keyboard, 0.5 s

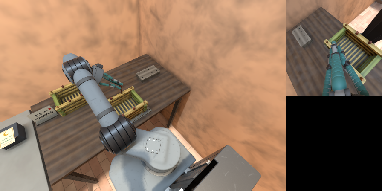R -156 660 571, 75 65 9, 42 -37 -83, 18. Base. Camera 860, 0 80 59, 100 0 0

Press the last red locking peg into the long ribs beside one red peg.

> d1 f49 x18
